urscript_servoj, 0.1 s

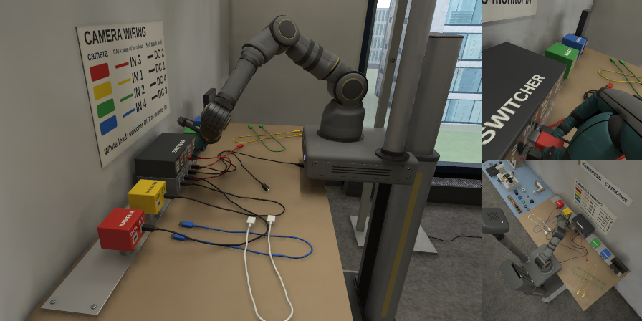R joints -9 50 34 93 105 -77 1, 513 146 92, 48 -2 -88, -6 -100 -1, 5, tips 13 27 104, 13 50 105, 6 38 53. Torso joints 593. Base. Camera 244 1057 495, 12 -90 -41, -99 -14 1
servoj([-0.1583, 0.8739, 0.5992, 1.6309, 1.8383, -1.3500, 0.0166])
rq_move(240)
set_thumb([0.013, 0.027, 0.104])
set_index([0.013, 0.050, 0.105])
set_middle([0.006, 0.038, 0.053])
set_torso([0.593])
set_base([0.000, 0.000, 0.0000])

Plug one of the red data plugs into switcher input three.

servoj([-0.1599, 0.8854, 0.5949, 1.6088, 1.8343, -1.3496, 0.0047])
rq_move(255)
set_thumb([0.014, 0.039, 0.100])
set_index([0.015, 0.038, 0.101])
set_base([0.000, 0.000, 0.0001])
